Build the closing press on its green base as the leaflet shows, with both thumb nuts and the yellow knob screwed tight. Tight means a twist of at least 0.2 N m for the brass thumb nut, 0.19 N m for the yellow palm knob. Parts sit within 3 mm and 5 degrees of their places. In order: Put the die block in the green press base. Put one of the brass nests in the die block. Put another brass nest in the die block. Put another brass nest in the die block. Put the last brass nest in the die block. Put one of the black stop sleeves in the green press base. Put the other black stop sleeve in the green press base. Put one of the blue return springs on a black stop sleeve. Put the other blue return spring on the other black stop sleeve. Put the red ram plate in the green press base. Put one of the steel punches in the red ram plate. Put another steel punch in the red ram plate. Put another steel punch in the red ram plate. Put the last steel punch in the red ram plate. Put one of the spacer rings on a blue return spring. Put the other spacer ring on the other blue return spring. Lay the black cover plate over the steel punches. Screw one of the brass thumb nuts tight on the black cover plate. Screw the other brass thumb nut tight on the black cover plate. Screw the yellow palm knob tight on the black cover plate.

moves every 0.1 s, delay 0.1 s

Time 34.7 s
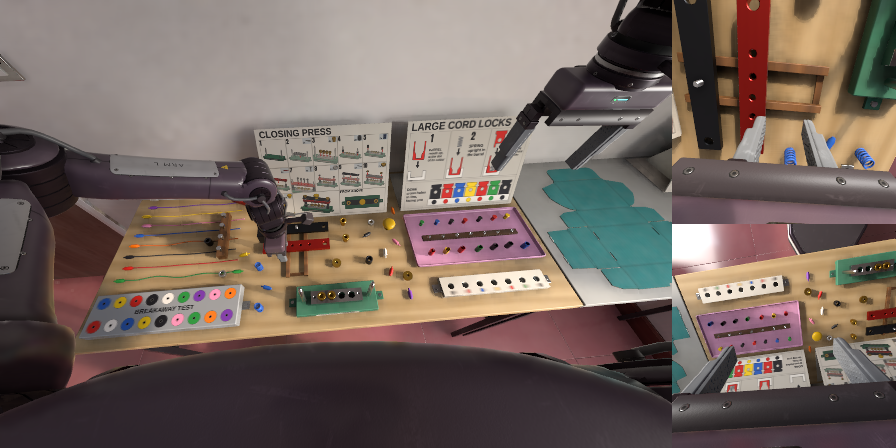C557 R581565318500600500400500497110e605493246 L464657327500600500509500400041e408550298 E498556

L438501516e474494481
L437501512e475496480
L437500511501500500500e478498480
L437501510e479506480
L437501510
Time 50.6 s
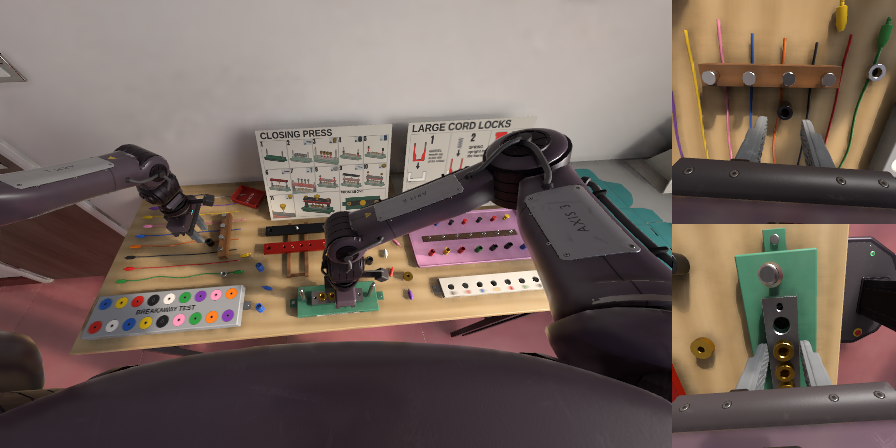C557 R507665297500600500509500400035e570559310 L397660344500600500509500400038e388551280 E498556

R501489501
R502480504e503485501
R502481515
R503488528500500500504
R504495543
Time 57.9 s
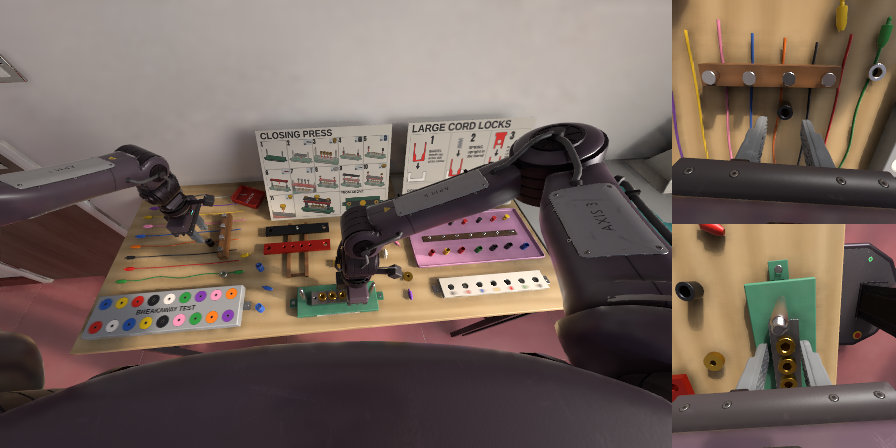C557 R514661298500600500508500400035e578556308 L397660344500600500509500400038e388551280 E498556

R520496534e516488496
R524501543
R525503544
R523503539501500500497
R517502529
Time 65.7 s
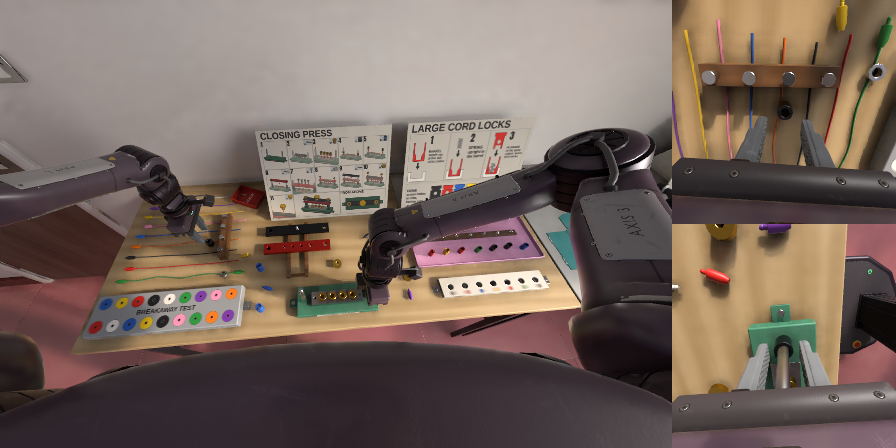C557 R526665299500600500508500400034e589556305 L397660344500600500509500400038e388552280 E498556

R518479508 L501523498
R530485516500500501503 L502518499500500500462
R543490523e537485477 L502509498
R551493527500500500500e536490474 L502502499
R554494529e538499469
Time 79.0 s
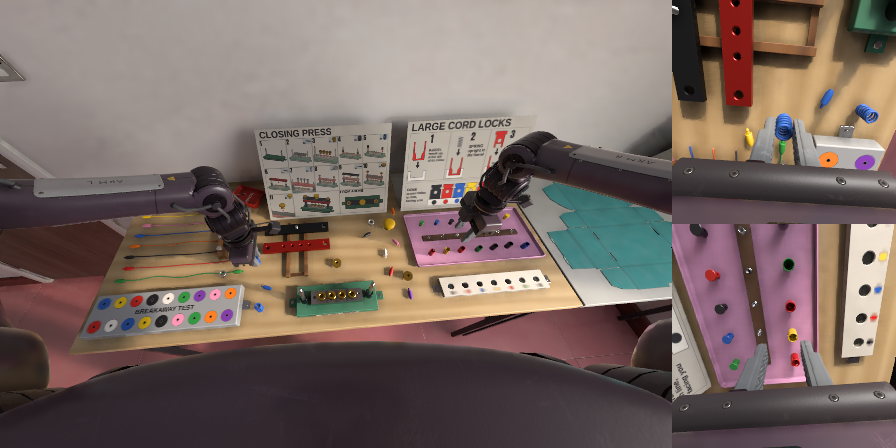C557 R596649338500600500508500400037e622546277 L446655320500600500509500400019e391550284 E498556

L554486486e532494529
L558487484
L560488483
L560488482
L560487483e553494524
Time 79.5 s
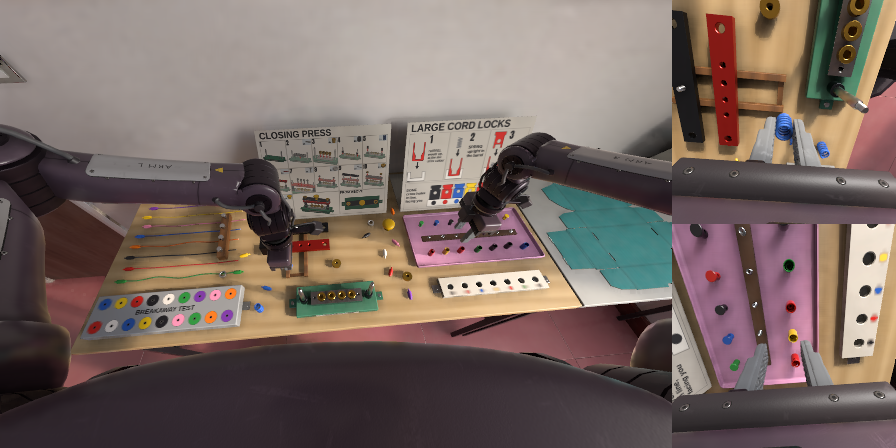C557 R595650338500600500508500400037e621547277 L474647313500600500509500400019e408548298 E498556

L559487483e557485520
L559487483e562479514
L559487484e562483508
L556488484e556491503
L551489485e551488498
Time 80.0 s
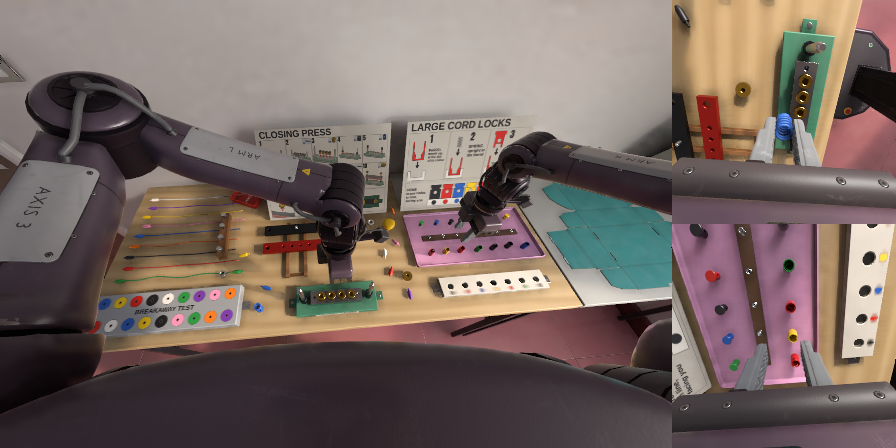C557 R595650338500600500508500400037e621546277 L507639304499600500509500400019e440540307 E498556

L538495488e540492496
L524500492e528499496
L512500496
hold
hold
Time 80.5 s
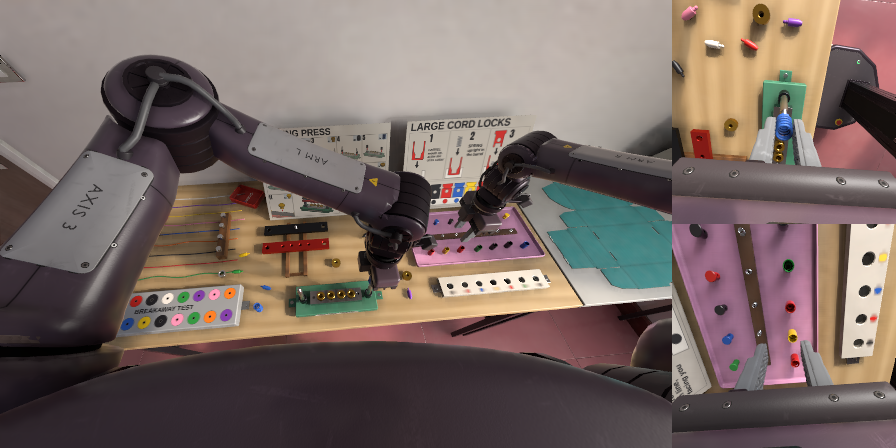C557 R595649338500600500508500400037e620546277 L525637299500600500509500400019e458537306 E498556

hold
L499500498
hold
hold
L499501499
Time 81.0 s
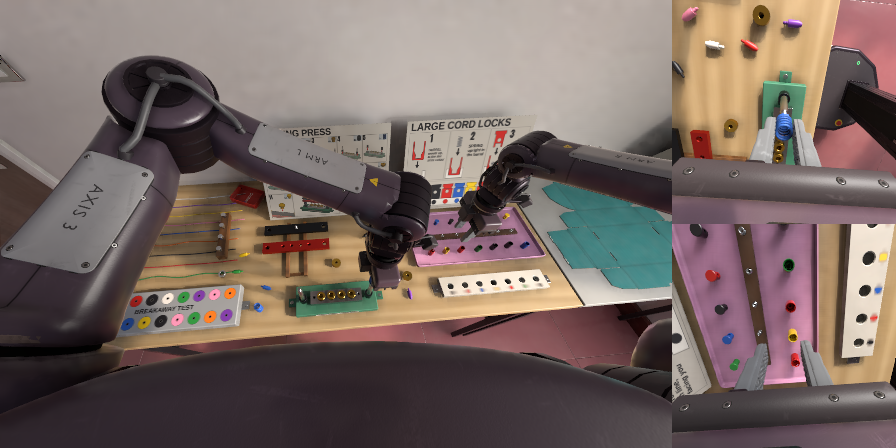C557 R595649338500600500508500400037e621546277 L525637299500600500509500400019e458537306 E498556

L499503499
L499504499
L499504499
L499504499
L498504499
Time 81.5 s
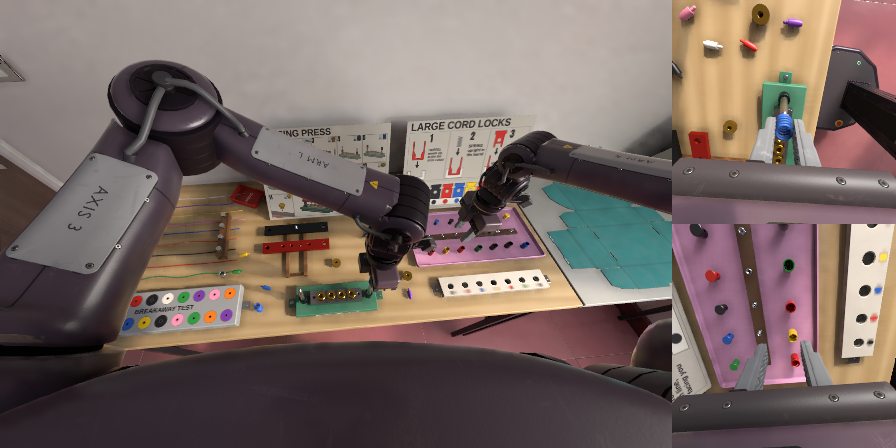C557 R595649338500600500508500400037e621546277 L526639299500600500509500400019e459539306 E498556

L498504499
L499504499
L499504499
L499505499
L499505498
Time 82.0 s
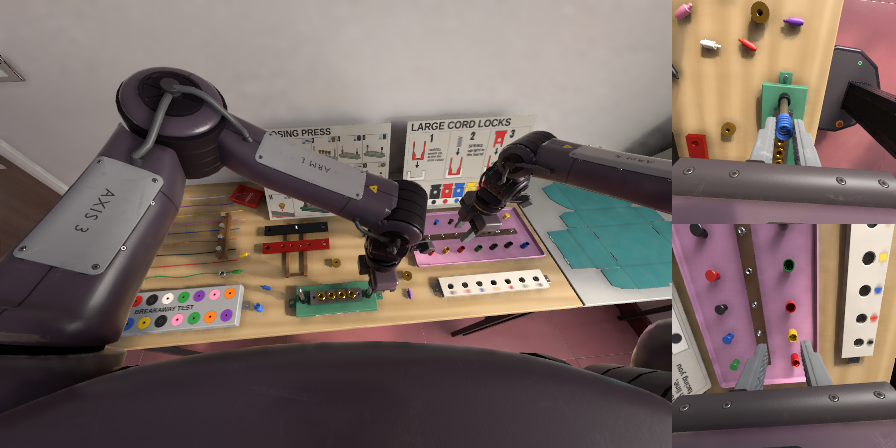C557 R595649338500600500508500400037e621546277 L525641299500600500509500400019e459540306 E498556

L499503498
L499502499
hold
L499500499
hold
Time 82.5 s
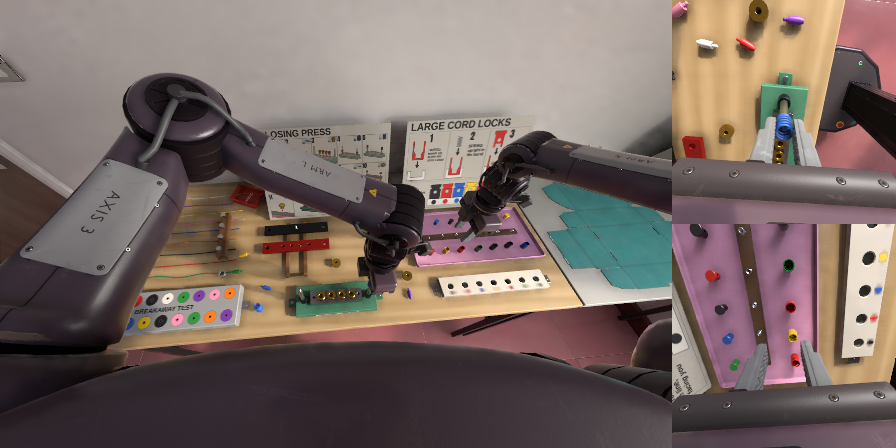C557 R595649338500600500508500400037e621546277 L525644299500600500509500400019e459541306 E498556

hold
L499508499
L499518499
L499525499
L499527499
L499523499
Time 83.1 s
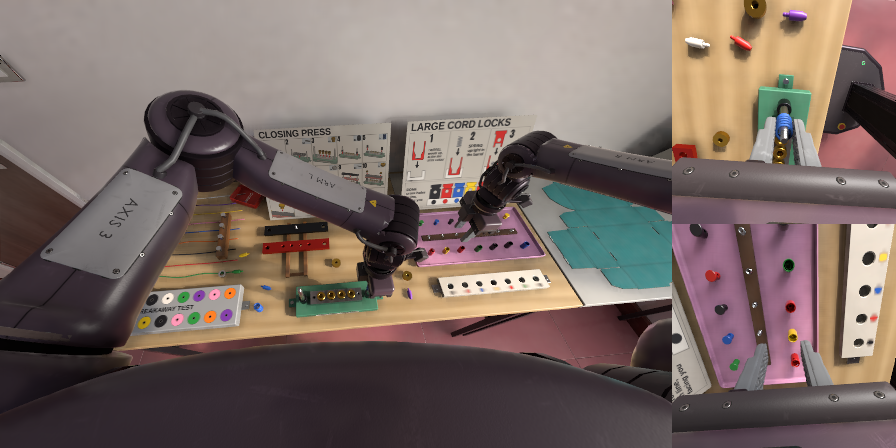C557 R595649338500600500508500400037e621546277 L525651299500600500509500400019e461546306 E498556

L499516499500500500514
L499508499501500500512
hold
hold
hold
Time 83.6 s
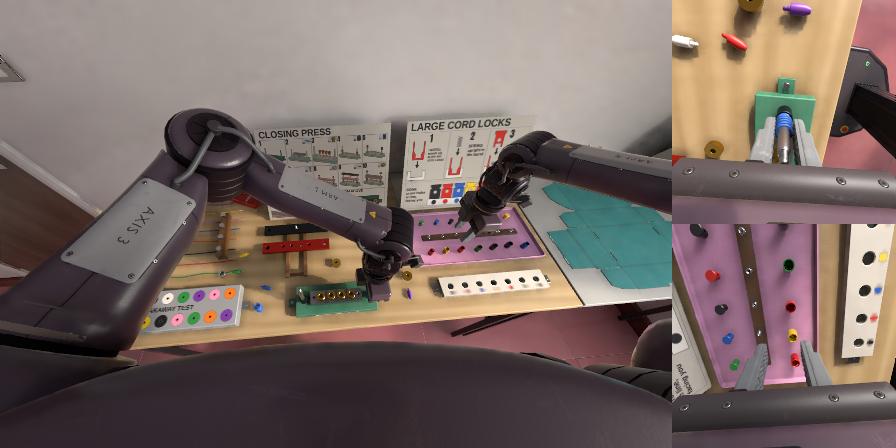C557 R595649338500600500508500400037e621546277 L525658299500600500509500400027e462551306 E498556

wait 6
L498499499
hold
hold
hold
L498487499e499489500
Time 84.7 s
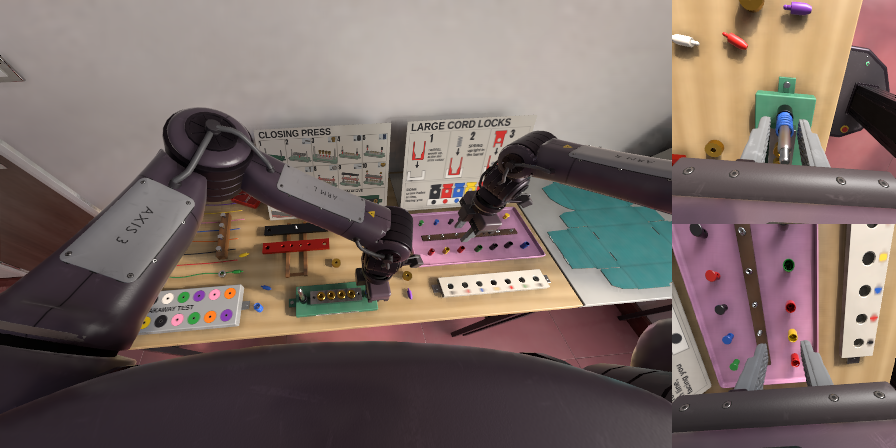C557 R595649338500600500508500400037e621546277 L525658299500600500509500400031e462551306 E498556

L495475498
L483474496
L468478495499500500504
L452483494
L441486493e448484499
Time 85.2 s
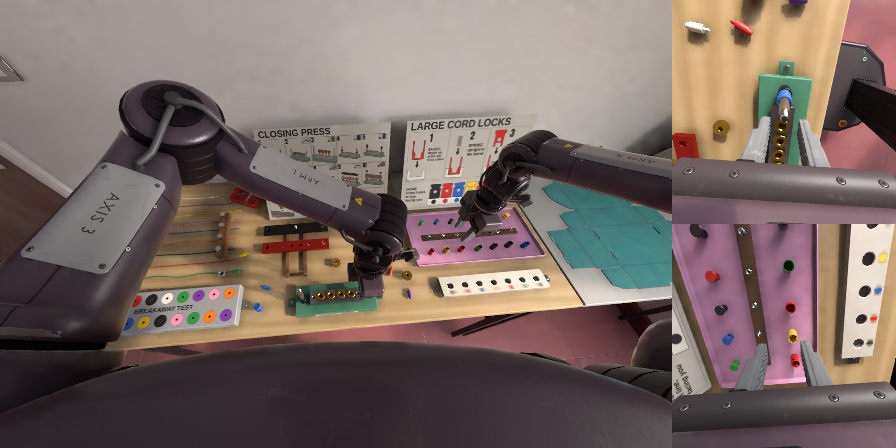C557 R595649338500600500508500400037e620546277 L518648298500600500509500400031e453543307 E498556

L436487492e442483494
L437488491e442484488
L437491491
L437497492
L439510492
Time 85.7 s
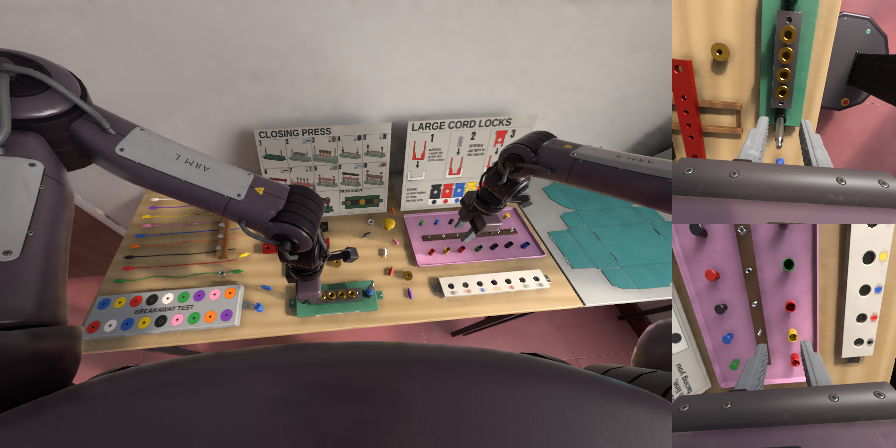C557 R595649338500600500508500400037e621546277 L485641294500600500509500400035e422534302 E498556

L443522492e444522471
L447527493e443537464
L451527494e450538459
L462521495e464527463
L475513496e477519473
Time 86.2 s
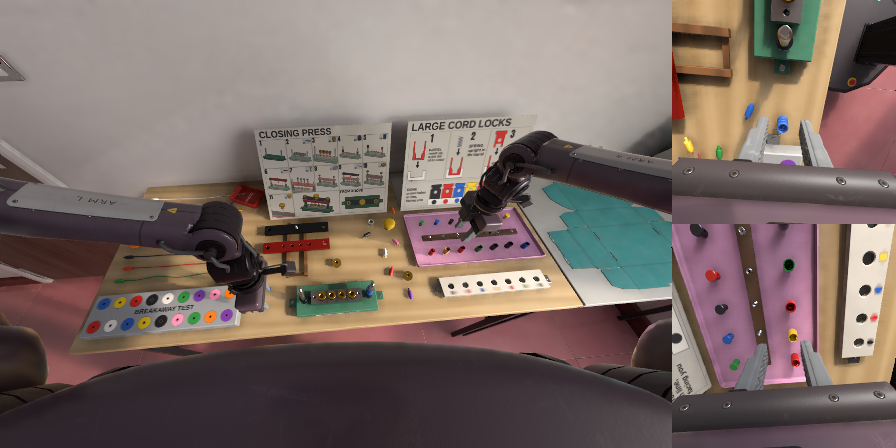C557 R596649338500600500508500400037e622546277 L455651291500600499509499400035e391546284 E498556

L488506498
L496503499
hold
hold
hold
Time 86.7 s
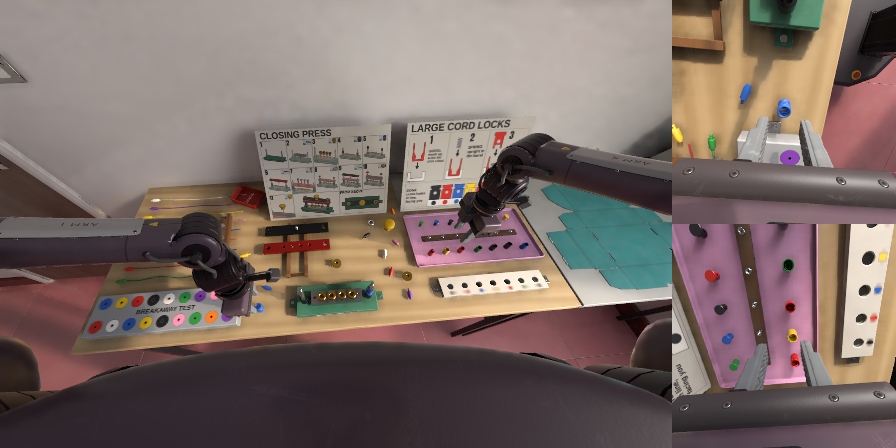C557 R596650338500600500508500400037e621547277 L448657290500600500509500400035e384553276 E498556

hold
L500507498
L500515499
L500521499
L500524499
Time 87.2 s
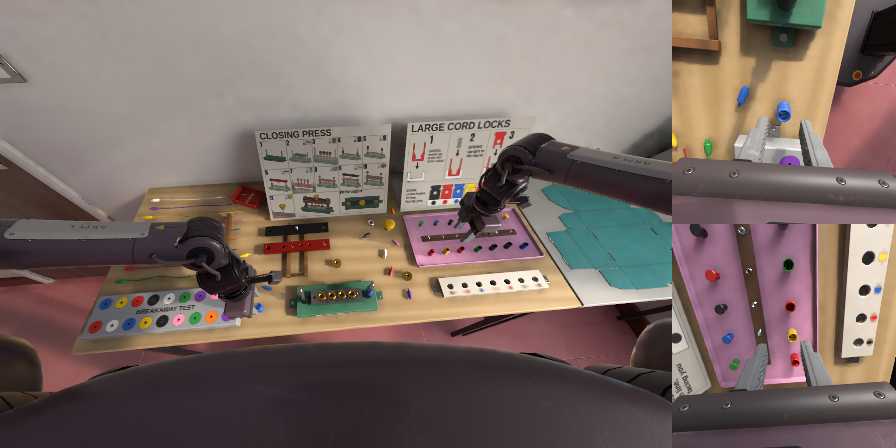C557 R596650338500600500508500400037e621547277 L448661290500600500509500400035e385555277 E498556

L500521499
L500514499
L500506499
L499502499
L499500499
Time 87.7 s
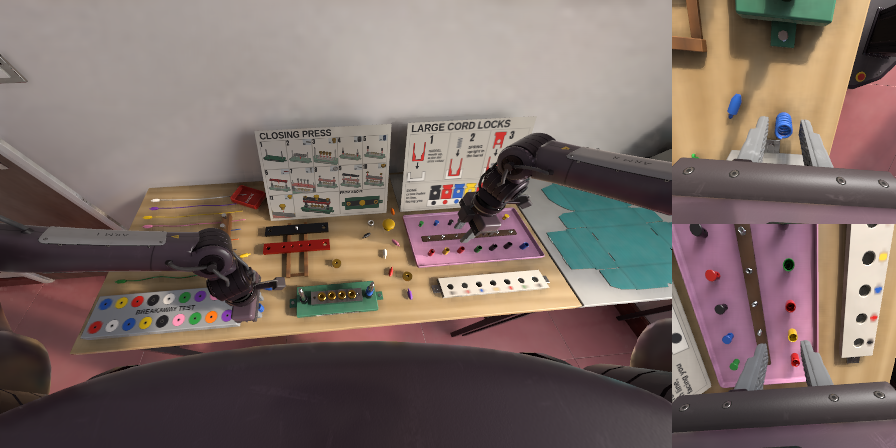C557 R596650338500600500508500400037e621547277 L449670290500600500509500400035e387560279 E498556

L499499499501500500465
hold
hold
hold
L500500499
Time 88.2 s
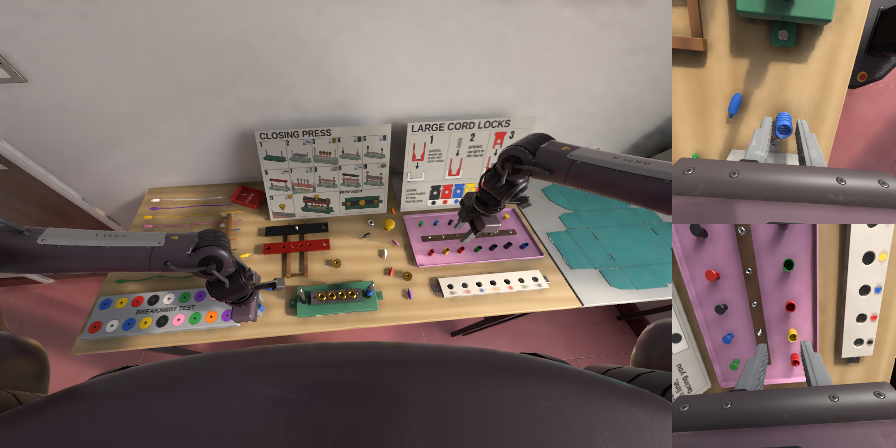C557 R596650338500600500508500400037e621547277 L448670290500600500509500400020e387560278 E498556

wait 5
L500500499
hold
hold
L500490499
L500478499e497488499
L501466500e495482498
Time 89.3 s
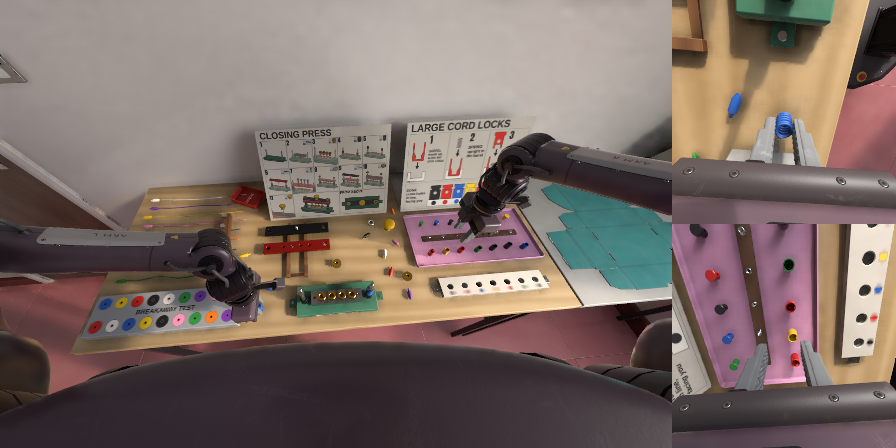C557 R596650338500600500508500400037e621547277 L449668290500600500508500400019e386559278 E498556

L505460500e498482500
Re498499503 L516463502e509484512
Re497500503 L529469504e521486526
L540472506e533488536
L545473507e539489537
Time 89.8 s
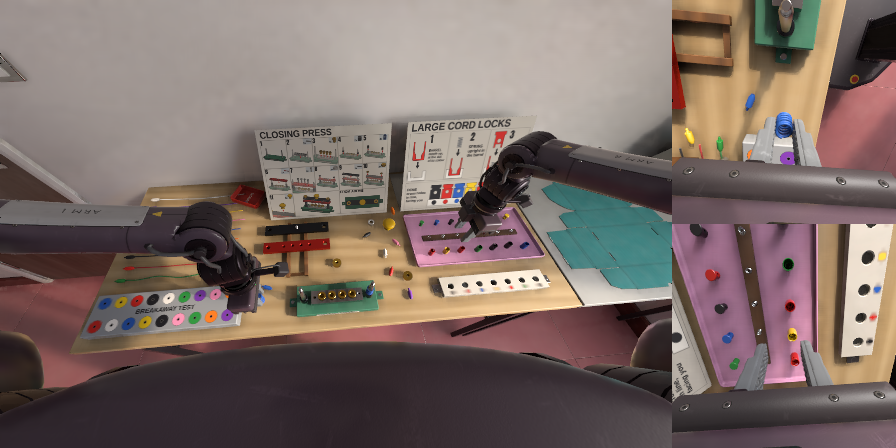C557 R596649338500600500508500400037e622546277 L456648292500600501509501400019e390549283 E498556

L544476506e540482533
L539481504e538478526
L529488503e531485518
Re500503501 L519494502
L509498501
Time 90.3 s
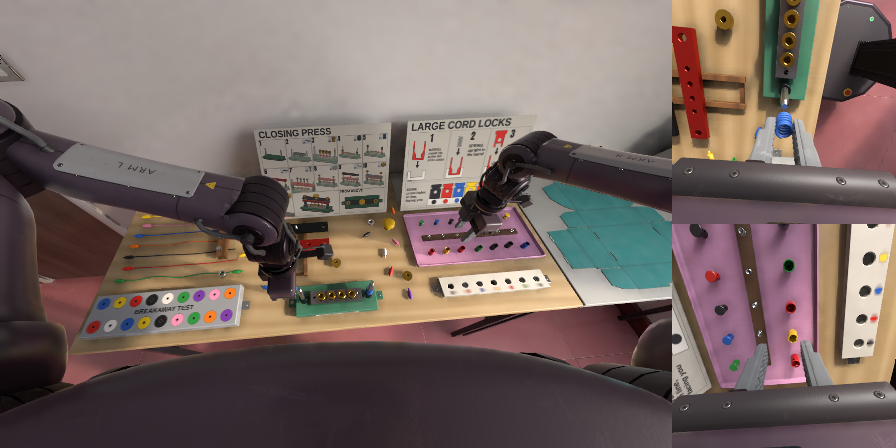C557 R595650338500600500508500400037e621546277 L477637294499600500508500400019e410541298 E498556

hold
hold
hold
hold
hold
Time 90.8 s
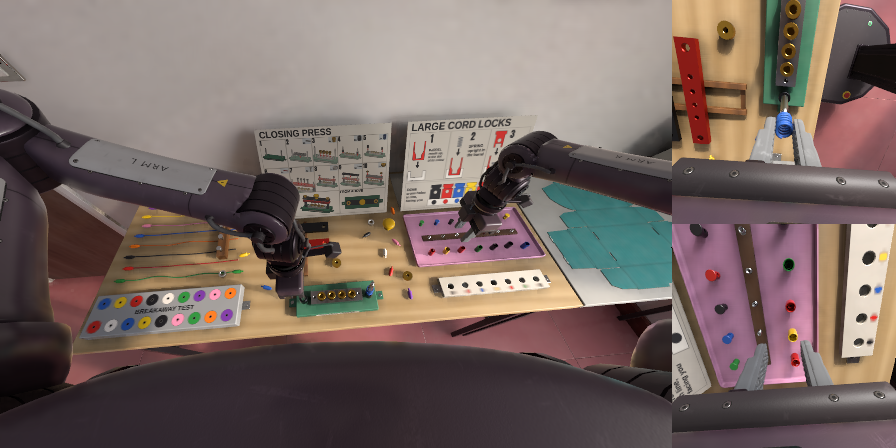C557 R595649338500600500508500400037e621547277 L480637295500600500509500400019e412540299 E498556

L499500499
L499502499
L499503499
L499504499
L499504499
L499504499
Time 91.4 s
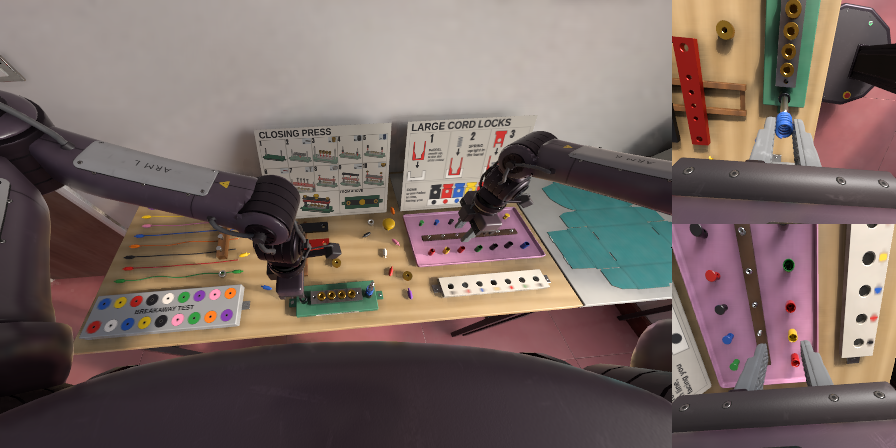C557 R595649338500600500508500400037e621547277 L480638295500600500509500400019e412541300 E498556

L499504499
L499504498
L499504498
L499504499
L499504499
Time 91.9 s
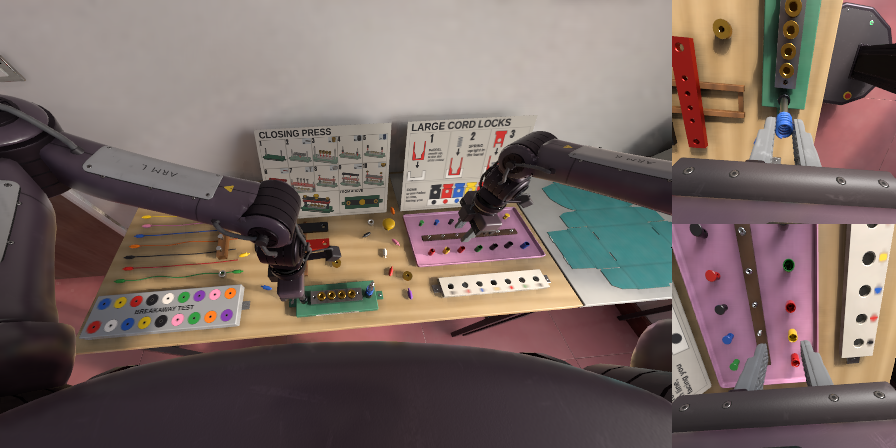C557 R595649338500600500508500400037e621547277 L480641295500600500509500400019e413543300 E498556

L499504499
L499504499
L499503499
hold
L499500499
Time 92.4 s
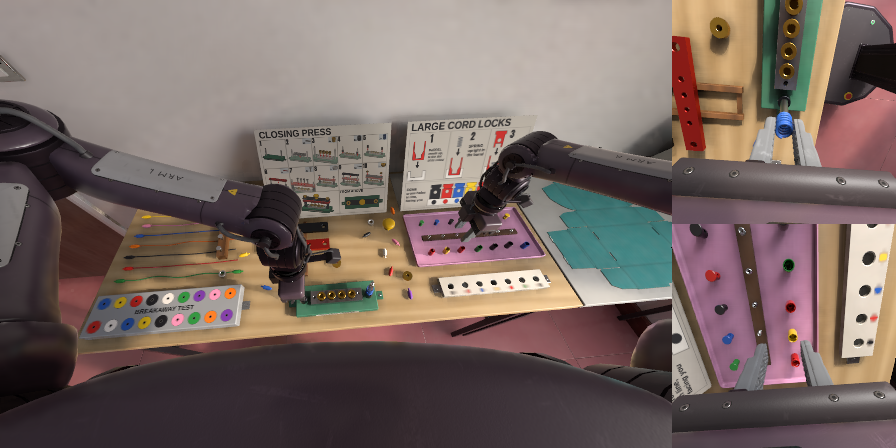C557 R595649338500600500508500400037e621547277 L480643295500600500509500400019e413544300 E498556

hold
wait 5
L499508499
L499518499
L499525499
L499528499
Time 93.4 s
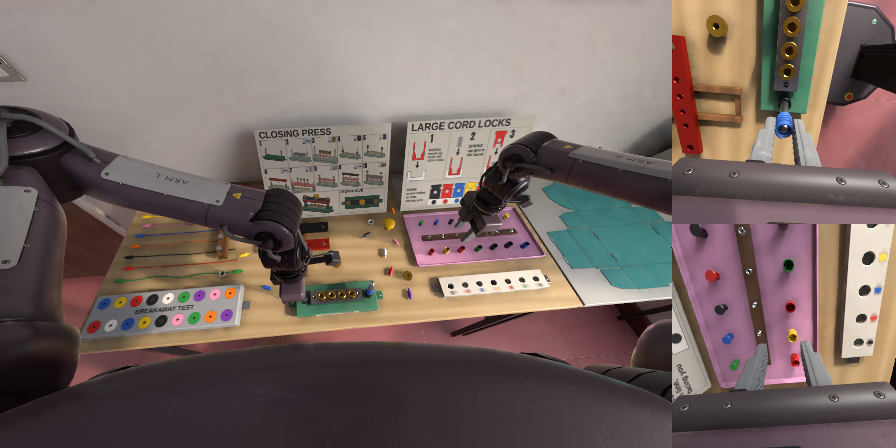C557 R595649338500600500508500400037e621547277 L480647295500600500509500400019e413547301 E498556

L499524498e505513502
L499516498500500499514e502506501
L499508499500501499512
hold
L499499499500500500500
